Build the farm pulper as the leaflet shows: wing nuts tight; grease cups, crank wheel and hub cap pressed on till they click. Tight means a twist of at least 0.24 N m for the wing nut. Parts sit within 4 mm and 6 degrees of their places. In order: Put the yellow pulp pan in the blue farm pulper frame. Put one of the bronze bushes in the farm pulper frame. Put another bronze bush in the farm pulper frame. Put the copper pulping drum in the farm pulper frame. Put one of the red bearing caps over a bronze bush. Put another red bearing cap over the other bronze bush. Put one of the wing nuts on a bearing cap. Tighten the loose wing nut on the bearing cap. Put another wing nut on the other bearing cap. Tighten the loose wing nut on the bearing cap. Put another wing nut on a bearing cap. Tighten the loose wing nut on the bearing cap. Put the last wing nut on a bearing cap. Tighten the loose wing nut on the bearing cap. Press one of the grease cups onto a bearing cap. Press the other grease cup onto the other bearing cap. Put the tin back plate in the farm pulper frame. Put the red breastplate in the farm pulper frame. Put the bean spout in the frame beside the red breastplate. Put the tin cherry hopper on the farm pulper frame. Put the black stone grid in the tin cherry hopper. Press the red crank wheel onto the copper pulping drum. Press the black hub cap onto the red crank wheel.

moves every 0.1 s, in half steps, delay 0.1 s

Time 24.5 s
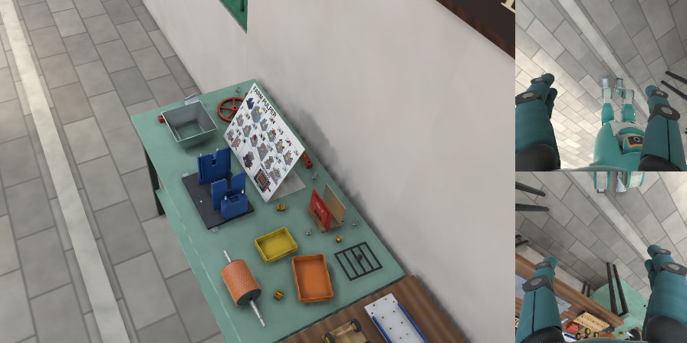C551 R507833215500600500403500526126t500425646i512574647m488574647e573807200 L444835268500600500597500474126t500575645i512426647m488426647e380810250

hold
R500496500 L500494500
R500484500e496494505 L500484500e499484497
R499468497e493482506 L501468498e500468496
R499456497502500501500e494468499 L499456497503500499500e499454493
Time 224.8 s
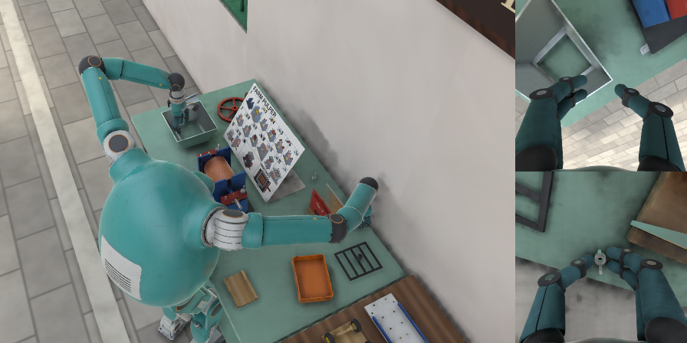C551 R612892504500600501422500562017t500482645i512515646m488516646e570812446 L434854595500600500478500403040t500529645i512472647m488472647e366768578

Rt500505500i500495500m500496500
Rt500505500i500495500m500496500
Rt500505500i500495500m500496500
Rt500499500i500501500m500495500
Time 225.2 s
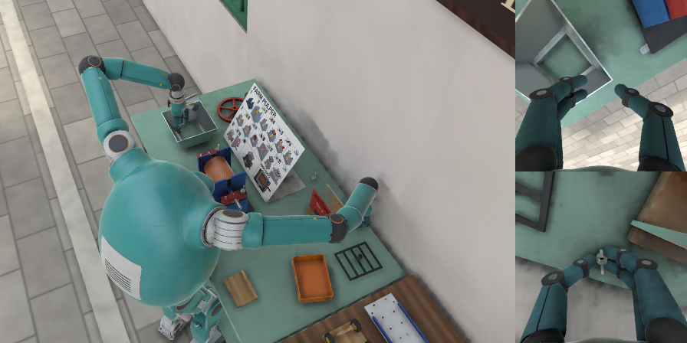C551 R612892504500600500422500562009t500485646i512511647m488512647e570812446 L434854595500600500478500403040t500529645i512472647m488472647e366768578

Rt500503498i500498499m500498499
Rt500507497i500496498m500497498
Rt500510496i500493497m500496497
Rm500495498
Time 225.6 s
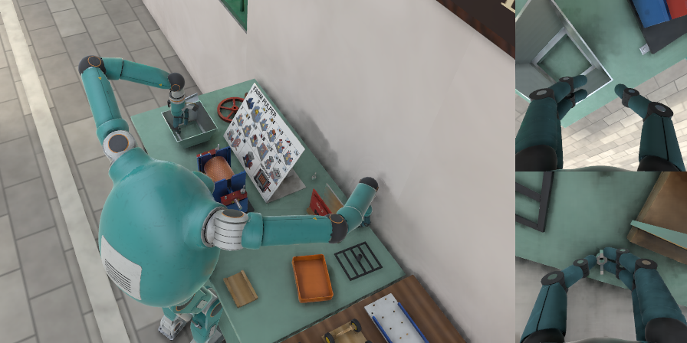C551 R611892505500600500422500562008t500486645i512510646m488511646e570812446 L434854595500600500478500403040t500529645i512472647m488472647e366768578

hold
hold
R500486500
R499468502
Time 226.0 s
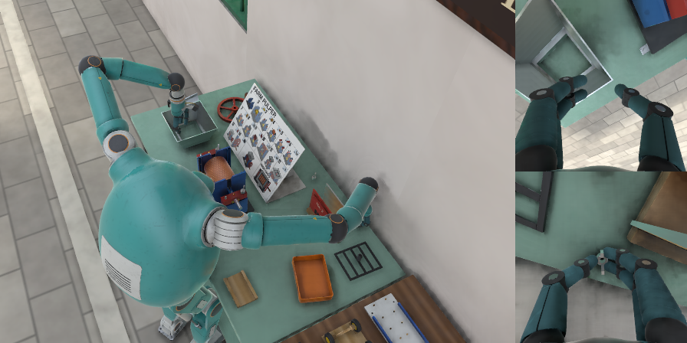C551 R611892505500600500422500562007t500487645i512510646m488511646e570812446 L434854595500600500478500403040t500529645i512472647m488472647e366768578

R503448503
R501438503
R498432499e506460492
R496434500e505460489
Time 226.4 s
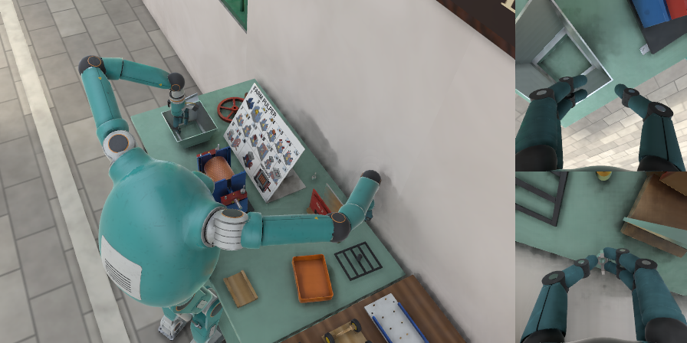C551 R612880505500600501422500562007t500487645i512510646m488511646e571807444 L434854595500600500478500403040t500529645i512472647m488472647e366768578

R498448499
R498460499
R500440500500498500500
R499416497499494502500
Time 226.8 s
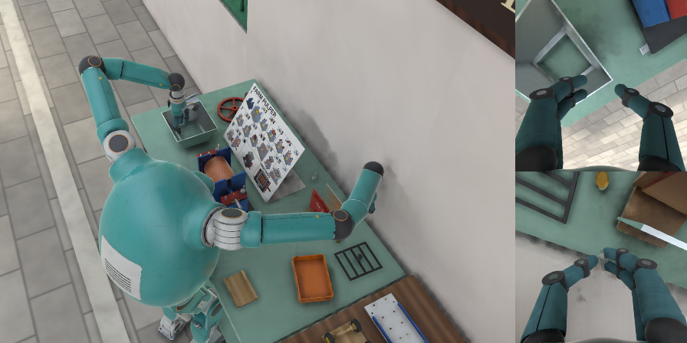C551 R611869505500600501422500562007t500487645i512510646m488511646e571801442 L434854595500600500478500403040t500529645i512472647m488472647e366768578

R501392498499490502500
R495380502500486500500
R472384514500484500500e497446501
R444400523497482501500
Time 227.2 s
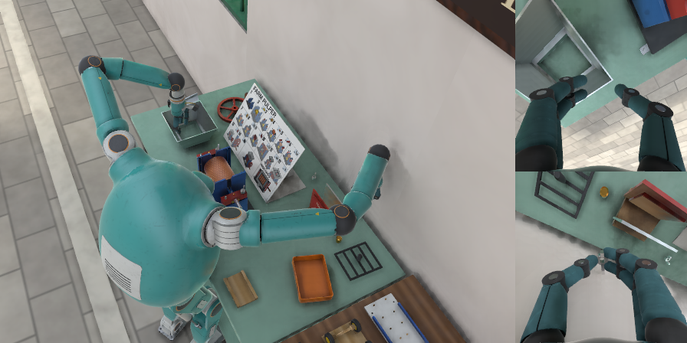C551 R610845505500600501417500555007t500487645i512510646m488511646e571792441 L434854595500600500478500403040t500529645i512472647m488472647e366768578

R418428531498482499500
R399454540500480500500m500494498
R387482541499478502500
R380494543499478502500
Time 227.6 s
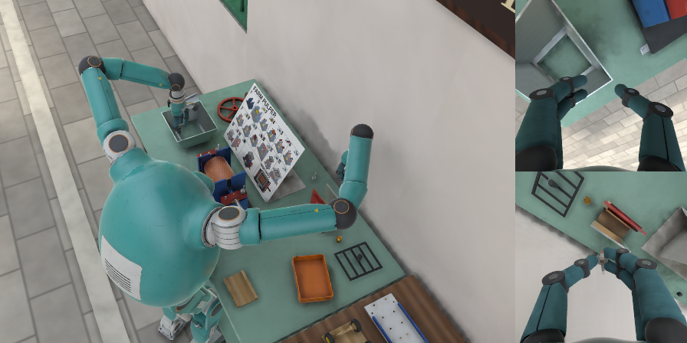C551 R591832513501600500410500543007t500487645i512510646m488511646e571784441 L434854595500600500478500403040t500529645i512472647m488472647e366768578

R380498543499478502500e495494526
R380500543501476503500
R382502543502476501500
R380508543499476502500
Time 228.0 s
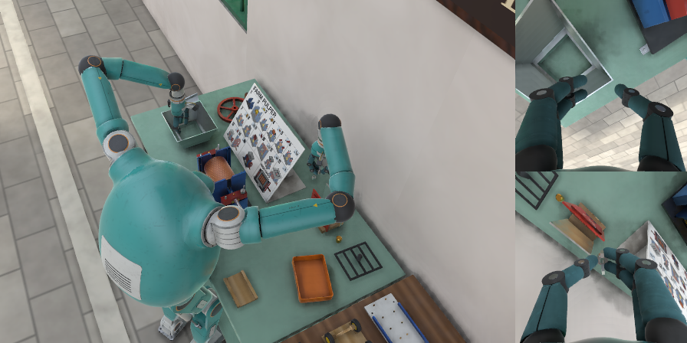C551 R566831522500600500404500526007t500487645i512510646m488511646e570783447 L434854595501600500478500403040t500529645i512472647m488472647e366768578

R380502543499476502500
R377500539500474500500e480496568
R376500541500474500500e474494574
R379502544499476502500e466498581
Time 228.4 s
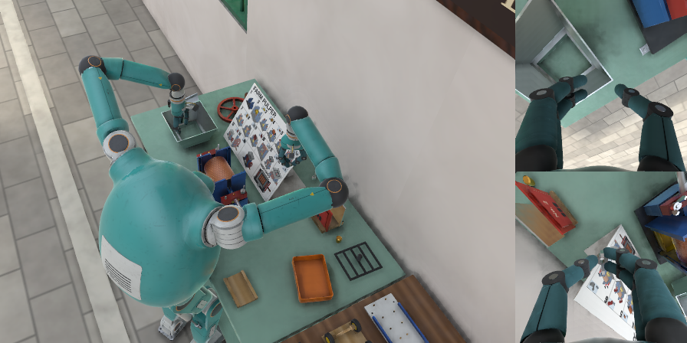C551 R540832531501600500400501508007t500487645i512510646m488511646e567784460 L434854595500600500478500403040t500529645i512472647m488472647e366768578

R378502546501476503500
R378504546501476503500t500507498m500493497
R380502543500476500500
R381504541500476500500
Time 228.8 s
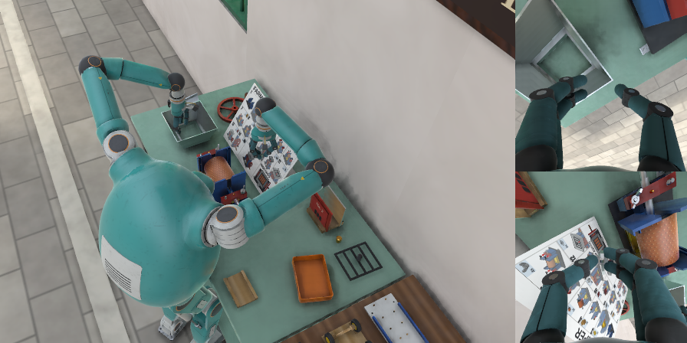C551 R514833541500600500401500490007t500487645i512510646m488511646e558784479 L434854595500600500478500403040t500529645i512472647m488472647e366768578

R380502543502476501500e428494577
R384500544502478501500e421490574
R386496543500480500500e414492569
R386498545499480502500e408496564
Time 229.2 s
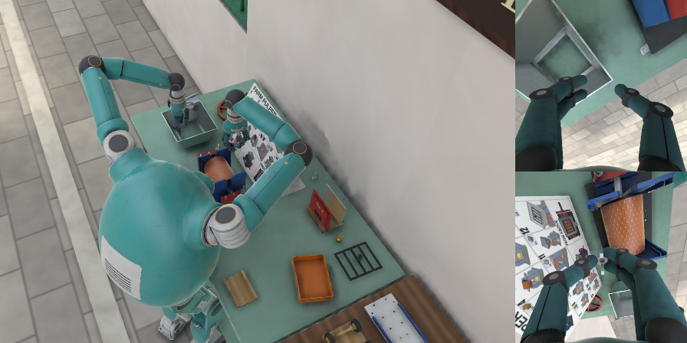C551 R488833551500600500404500473007t500487645i512510646m488511646e543783496 L434854595500600500478500403040t500529645i512472647m488472647e366768578

R387506546502480501500
R388526544502482501500
R405554536502484501500
R429576525502486501500
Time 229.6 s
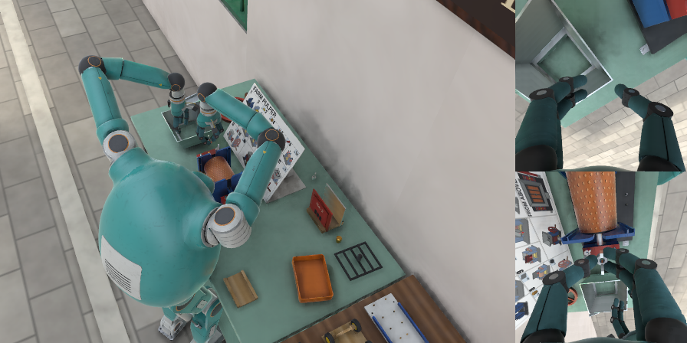C551 R464836561500600499408500460007t500487645i512510646m488511646e521784510 L434854595500600500478500403040t500529645i512472647m488472647e366768578

R465584510502490501500
R489576500
R501544498502498501500e504518500
R501516498
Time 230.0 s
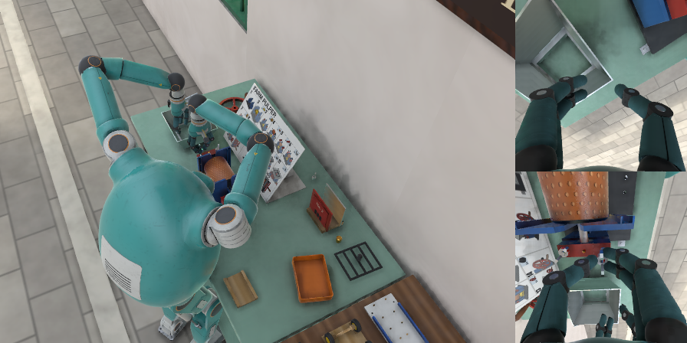C551 R457853563500600500411500454007t500486645i512510646m488511646e513793513 L434854595500600500478500403040t500529645i512472647m488472647e366768578

hold
R500500500
R500500500
R498508499501502498500
R496514498500502496500
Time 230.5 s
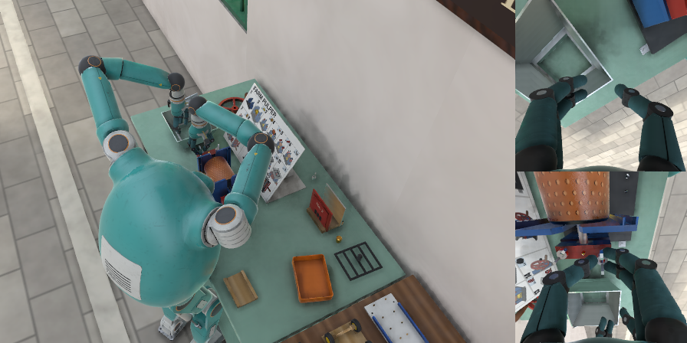C551 R457853563500600500411500454007t500486645i512510646m488511646e513793513 L434854595500600500478500403040t500529645i512472647m488472647e366768578

R496510498
hold
R500500500
hold
R500502500
R498506499502500501500
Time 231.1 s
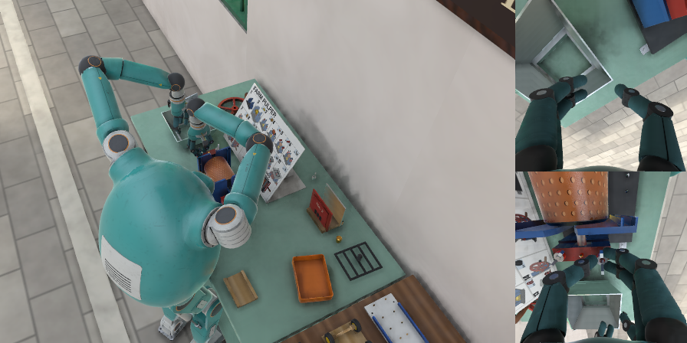C551 R457855563502600500411502455007t500486645i512510646m488511646e512794514 L434854595500600500478500403040t500529645i512472647m488472647e366768578

R498512499
R500514500
R500514500
R500510500
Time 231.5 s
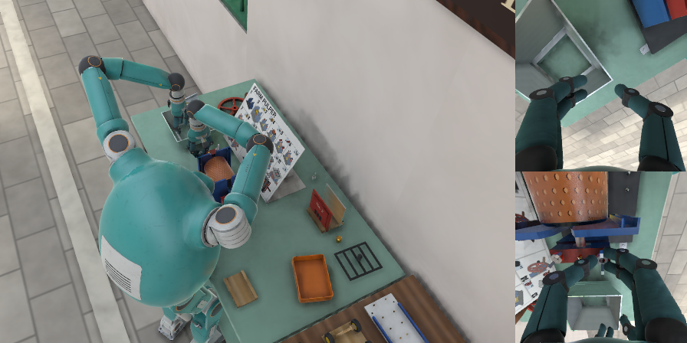C551 R456857563501600501411502455007t500486645i512510646m488511646e513795514 L434854595500600500478500403040t500529645i512472647m488472647e366768578

Rt500508497i500496499m500495498
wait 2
Rt500504498i500498499m500497499
Rt500499500i500500499m500499500
Rt500498500i500501500m500502500
Rt500497500i500503500m500503500
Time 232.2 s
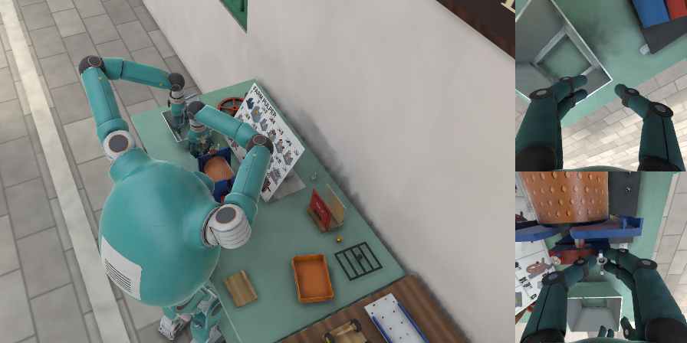C551 R457858563501600501411502455008t500485646i512510646m488510646e513796514 L434854595500600500478500403040t500529645i512472647m488472647e366768578

Rt500497500i500504500m500504500
Rt500493499i500510500m500509500
Rt500488500i500516501m500514501
Rm500513501
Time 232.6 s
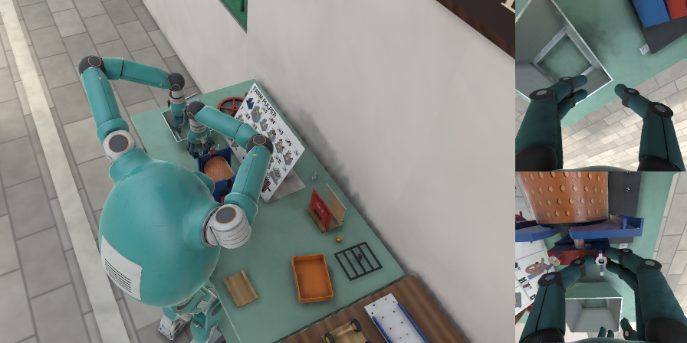C551 R456858563501600501411502455019t500480645i512516646m488516646e513796514 L434854595500600500478500403040t500529645i512472647m488472647e366768578

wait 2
Rt500497500m500502500
Rt500497500
Rt500496500
hold
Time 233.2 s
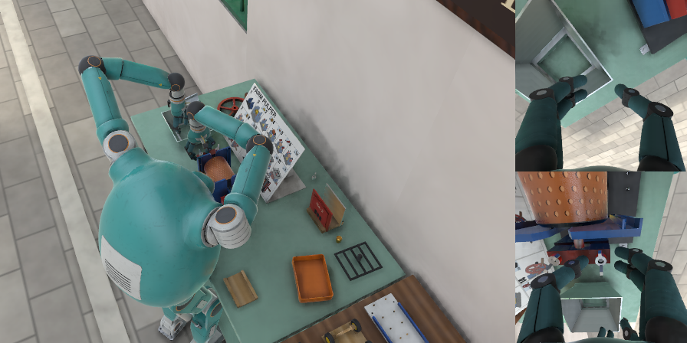C551 R456858563501600501411502455038t500473645i512527647m488528647e513796514 L434854595500600500478500403040t500529645i512472647m488472647e366768578

R499500497t500496501
R496496489t500496501
R491494485499500502500
R489494484t500499500
R491494485t500502500
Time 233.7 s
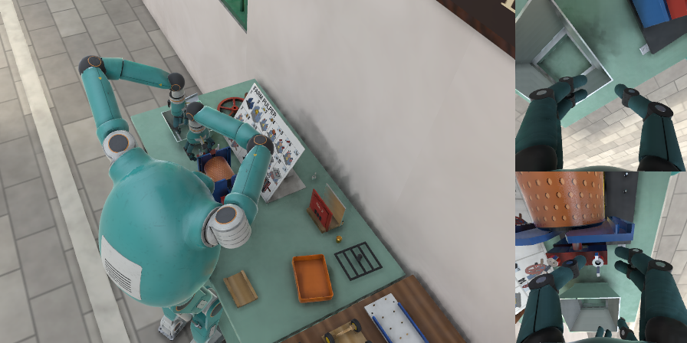C551 R455858561501600501411501455042t500469646i512527647m488528647e513796513 L434854595500600500478500403040t500529645i512472647m488472647e366768578

R494496489497500501500
R492496488
R487498481
R480500480
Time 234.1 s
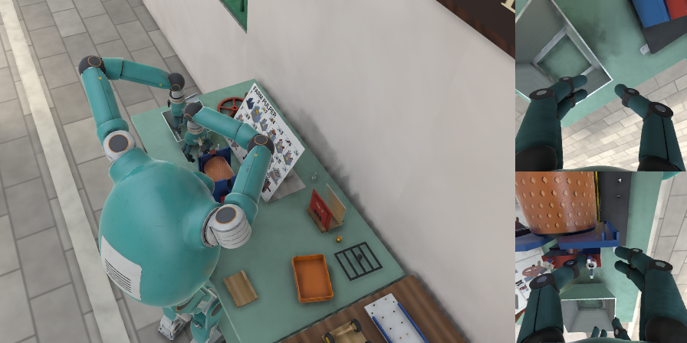C551 R454857558500600500411500455040t500471646i512527647m488528647e513795513 L434854595500600500478500403040t500529645i512472647m488472647e366768578

R472500483
R468502494t500503499
R463502503t500505499
R468502517
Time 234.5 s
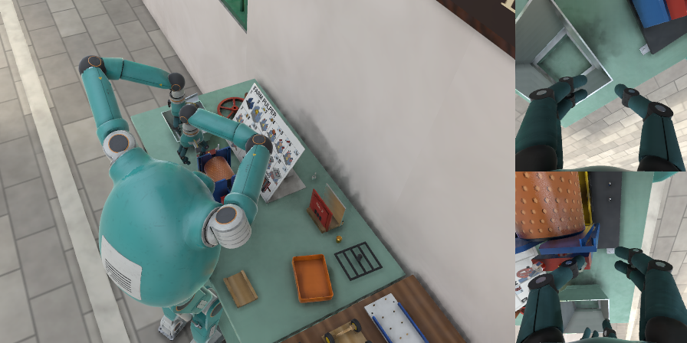C551 R449857555501600500411500455042t500468646i512527647m488528647e511796514 L434854595500600500478500403040t500529645i512472647m488472647e366768578

R476502529t500504499
R489500534502500501500t500503499
R502500534t500501500
R516502527
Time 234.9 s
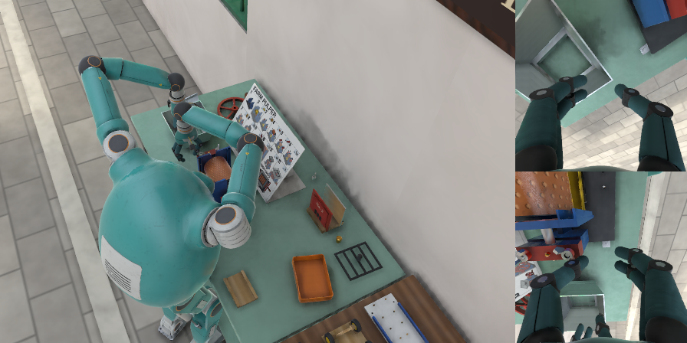C551 R444857560500600500411500455037t500474645i512527647m488528647e504796516 L433854595500600500478500403040t500529645i512472647m488472647e366768578

R527502519t500497501
R533502508t500495501
R535502496t500494501e534494493
R532502483t500494501
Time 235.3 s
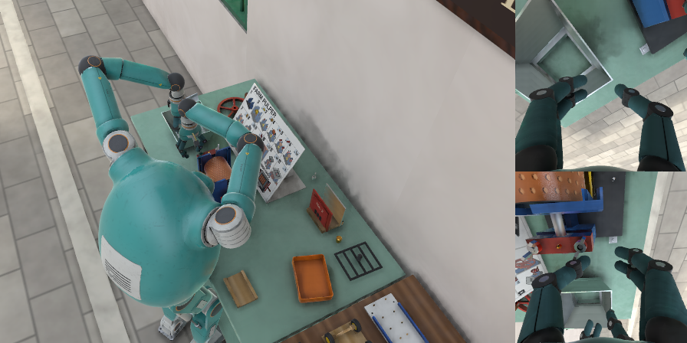C551 R449857564500600500411500455035t500476644i512527647m488528647e506796515 L434854595500600500478500403040t500529645i512472647m488472647e366768578

R525504474t500493502
R510506467
R497504463
R483502468
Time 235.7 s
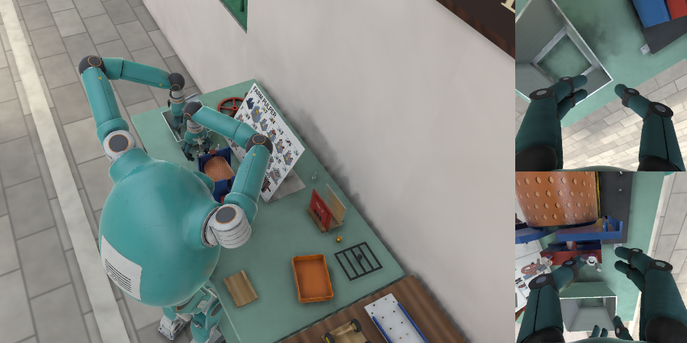C551 R453858560500600501411501455043t500468646i512527647m488528647e513796514 L434854596500600500478500403040t500529645i512472647m488472647e366768578

R474502480t500503499
R467502492t500505499
R463500503t500506499
R466500518t500508499
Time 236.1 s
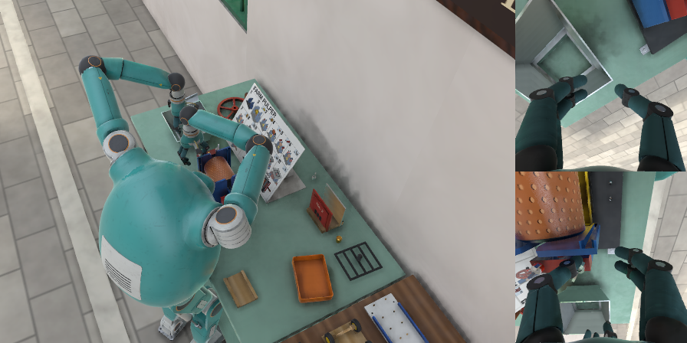C551 R450858555501600500410501455046t500464647i512527647m488528647e511796514 L434854595500600500478500403040t500528645i512472647m488472647e366768578

R474498532t500507499
R487498534t500505499
R501500531t500502499
R516500527
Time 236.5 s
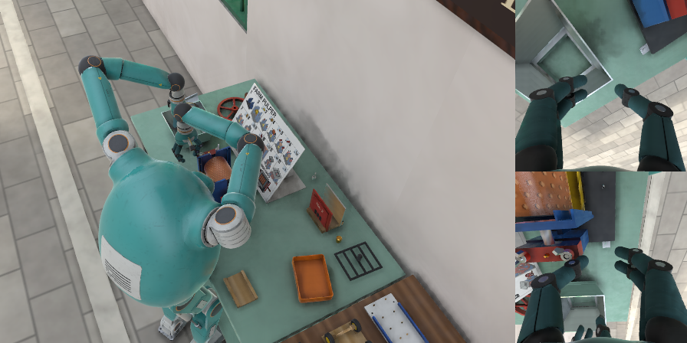C551 R444858560500600500410500455037t500474645i512527647m488528647e504796515 L433854595500600500478500403040t500529645i512472647m488472647e366768578

R526498520t500498500
R533498508t500496501
R535502496t500495501
R532502483t500494501
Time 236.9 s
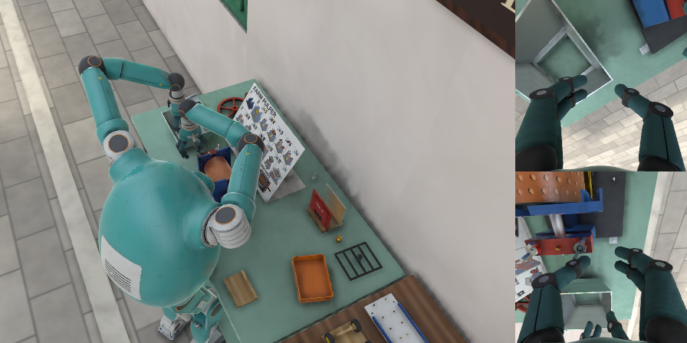C551 R449858564500600500411500455035t500476644i512527647m488528647e506796515 L433854595500600500478500403040t500529645i512472647m488472647e366768578

R526502472t500493501e537494490
R514504465t500494501
R498502466
R482500472t500500501
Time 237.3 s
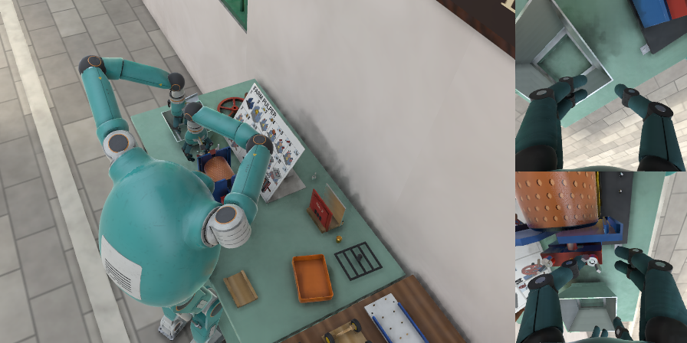C551 R454858559500600501411501455042t500468645i512527647m488528647e513796513 L434854596500600500478500403040t500529645i512472647m488472647e366768578

R472500479t500502500
R467500490t500504500
R466502502t500507500
R468502517t500508499
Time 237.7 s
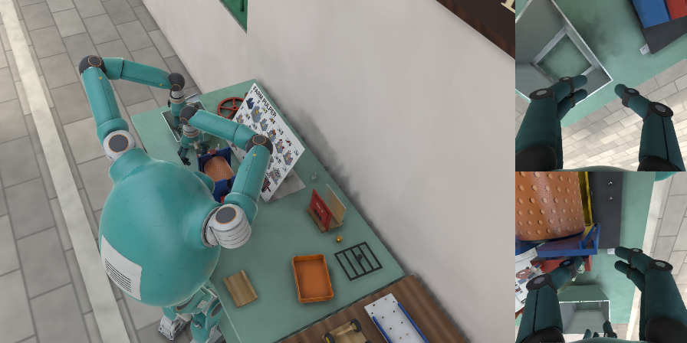C551 R450858555501600500411501455046t500465646i512527647m488528647e512796514 L434854595500600500478500403040t500529645i512472647m488472647e366768578

R475502531t500507499
R485502537t500505499
R500500535
R515500526
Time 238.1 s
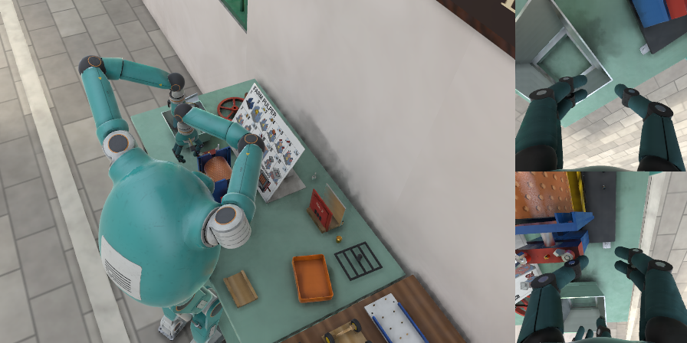C551 R445858560500600500410500455037t500474645i512527647m488528647e505796515 L433854595500600500478500403040t500529645i512472647m488472647e366768578

R527502519t500498500
R533502508t500496501
R535502496t500495501
R531502485t500494501
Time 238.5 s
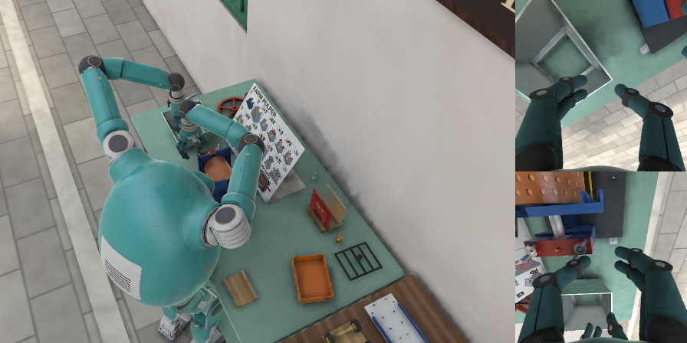C551 R449858563500600500411500455034t500476644i512527647m488528647e506797515 L434854595500600500478500403040t500529645i512472647m488472647e366768578

R524502471t500493501
R511502461t500495501e529496493
R497500463e517494497
R482500472
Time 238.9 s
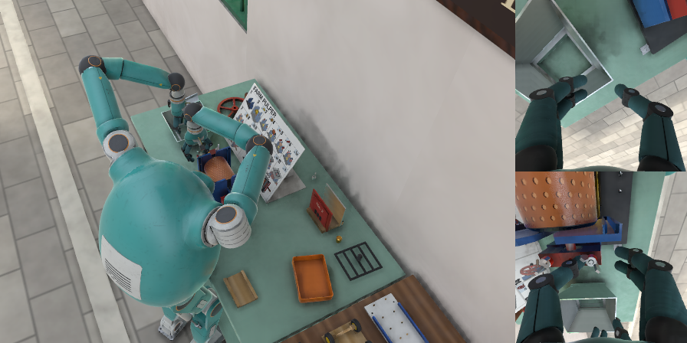C551 R453858559500600501411500455043t500468646i512527647m488528647e513796514 L434854596500600500478500403040t500529645i512472647m488472647e366768578

R473502481t500503500
R467502490t500504499
R464500501t500506499
R467500516t500507499
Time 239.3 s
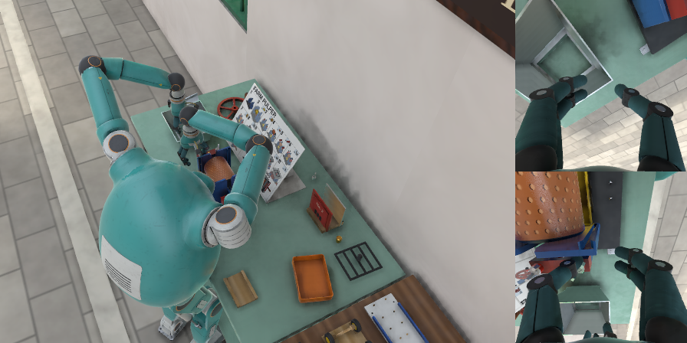C551 R449858555501600500410501455045t500465646i512527647m488528647e511796514 L434854595500600500478500403040t500529645i512472647m488472647e366768578

R473500530t500507499
R487502534
R503500532
R515500526
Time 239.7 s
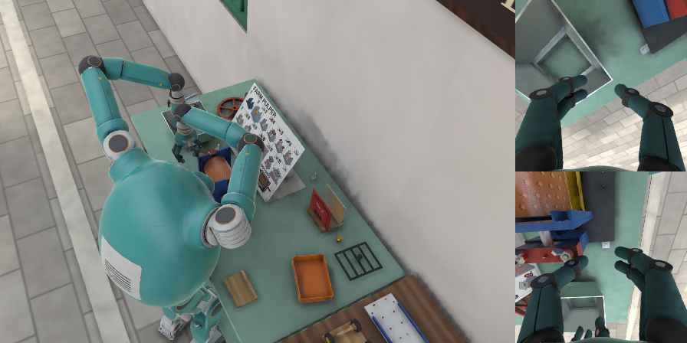C551 R444859559500600500411500455037t500474645i512527647m488528647e504796515 L433854595500600500478500403040t500529645i512472647m488472647e366768578

R520500520t500498500
R521502512t500497501
R521502507t500495501
R516502503t500494501
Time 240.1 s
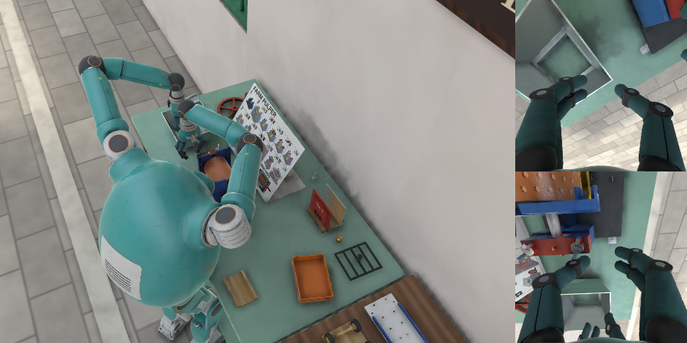C551 R447858564500600500411500455035t500476644i512527647m488528647e505797515 L434854595500600500478500403040t500529645i512472647m488472647e366768578

Rt500494501
R504500500t500494501
hold
Rt500496501
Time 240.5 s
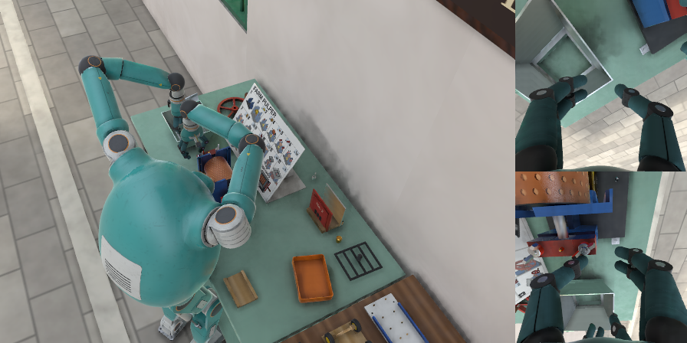C551 R449859564500600500411500455039t500472645i512527647m488528647e506797515 L434854595500600500478500403040t500529645i512472647m488472647e366768578

hold
Rt500497500
R511500496
R519500491
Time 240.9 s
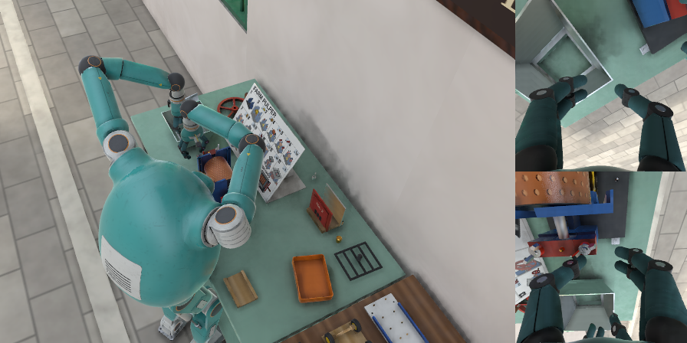C551 R450859564500600500411500455041t500470646i512527647m488528647e506797515 L434854595500600500478500403040t500529645i512472647m488472647e366768578

R521500483
R515500476t500499500
R506500472
R498500471t500501500e515494496
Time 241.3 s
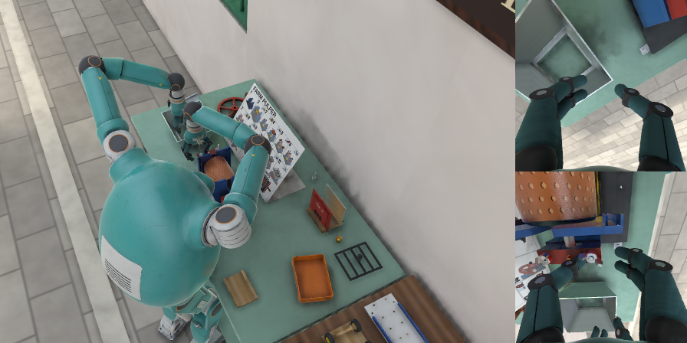C551 R453858561500600501411500455042t500468646i512527647m488528647e511797514 L434854596500600500478500403040t500529645i512472647m488472647e366768578

R489500475t500503500e505492498
R484500482t500504500
R482500487t500505500
R480500491t500506499
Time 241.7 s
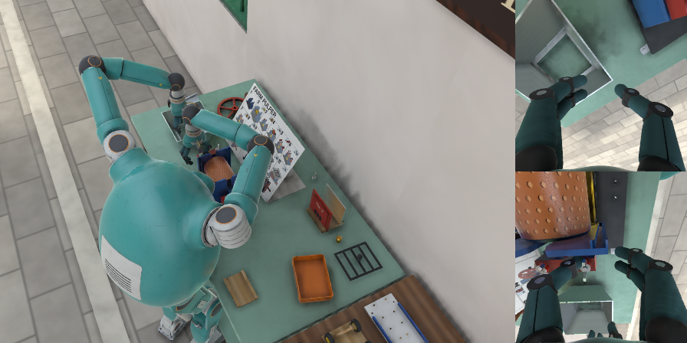C551 R452858556500600501411501455044t500466646i512527647m488528647e513796513 L434854595500600500478500403040t500529645i512472647m488472647e366768578

R478500495t500508499
R478498499t500509499
R480498500t500511498
Rt500513498
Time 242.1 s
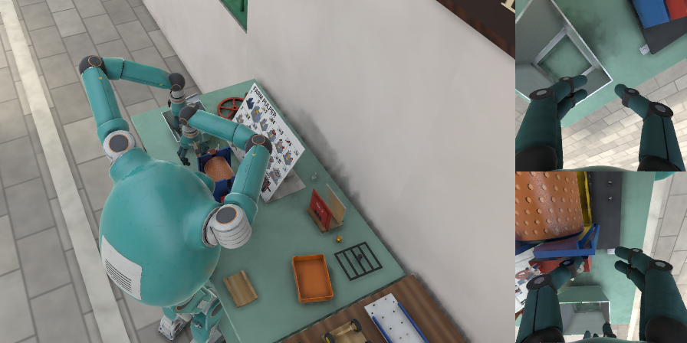C551 R450858555501600500410501456046t500464647i512527647m488528647e511796514 L434854595500600500478500403040t500529645i512472647m488472647e366768578

Rt500515497
Rt500516497
R488498501t500508498i500496500m500497500
R496498500t500503499i500495500m500495500
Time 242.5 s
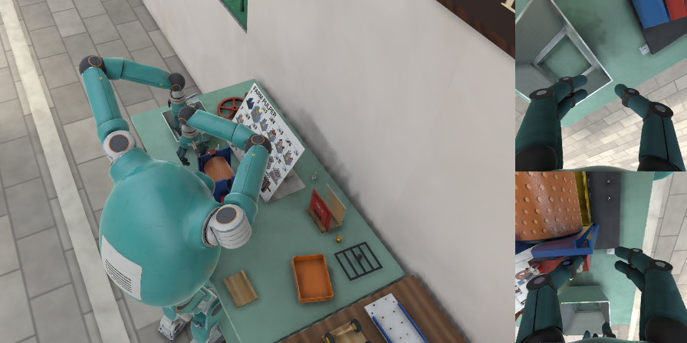C551 R449858555501600500410501456046t500464647i512527647m488528647e511796514 L434854595500600500478500403040t500529645i512472647m488472647e366768578

R504498500t500502499i500495500m500495500
R508482501i500499500m500499500
R506462501t500509498i500496498m500496498
R502438501t500519495i500488496m500489496
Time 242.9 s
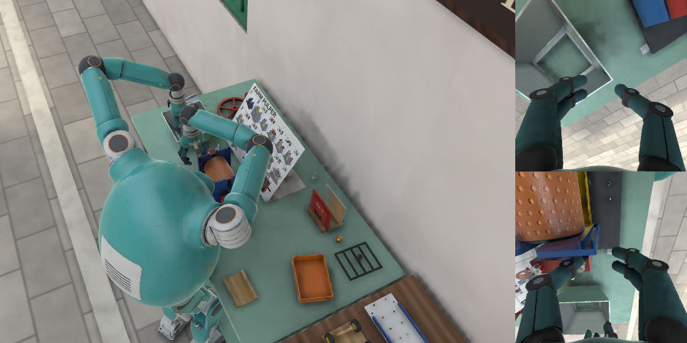C551 R450857555500600500410500455041t500465646i512523647m488523647e512795514 L433854595500600500478500403040t500529645i512472647m488472647e366768578

R502424501t500530489i500478492m500479492
R524442485500510500500t500529488i500478492m500478492
R553468465500520500500t500496504i500508503m500507503e563478478
R580482448499532502500
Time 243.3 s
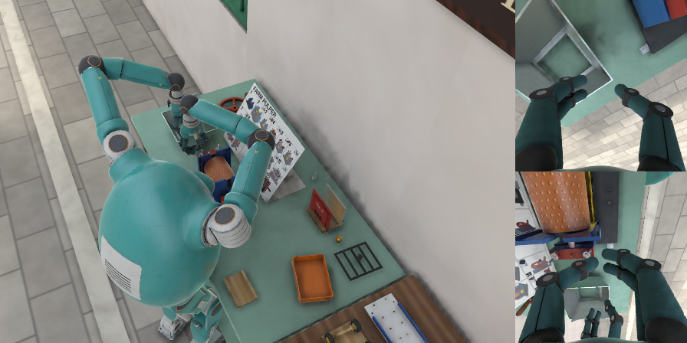C551 R452844554500600501409501458000t500492637i512505640m488506640e515788513 L433854595501600500478500403040t500529645i512472647m488472647e366768578

R595482440497542501500m500516506
R600488439498548499500
R603492446498552499500
R608502461498554499500
